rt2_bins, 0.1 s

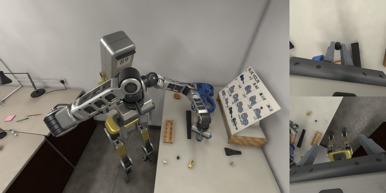R 397 -73 495, 0 0 -100, 0 -100 0, 110. L 431 320 66, 1 0 -100, -95 -30 -1, 17. Base. Camera 704 -205 931, -65 37 -66, 56 83 -9

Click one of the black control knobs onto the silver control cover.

0 128 128 128 128 128 128 0 118 138 139 128 128 143 255 128 128 128
